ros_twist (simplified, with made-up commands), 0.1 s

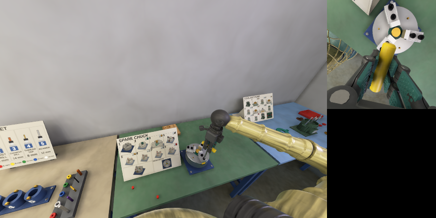R 409 -460 257, 0 1 -100, 28 -96 -1, 20. Base. Camera 131 -36 834, 76 -33 -57, -40 -92 0

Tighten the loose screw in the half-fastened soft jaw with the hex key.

twist: {linear: {x: 0.011, y: 0.006, z: 0.000}, angular: {x: 0.02, y: -0.02, z: -1.91}}
gripper: {position: 0.000}
cmd_vel: {linear: {x: 0.000, y: 0.000}, angular: {z: 0.00}}
